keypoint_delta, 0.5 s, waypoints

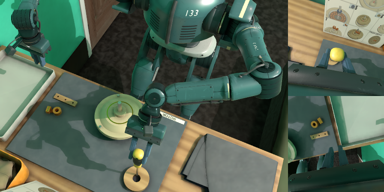R -351 919 749, 0 100 0, -90 0 43, 15. L 17 908 374, -22 79 -58, -93 1 36, 32. Base. Camera 1104, 3 83 55, 100 -4 0

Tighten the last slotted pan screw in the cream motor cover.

R500500500 L489482474551534544491535567 B500500500
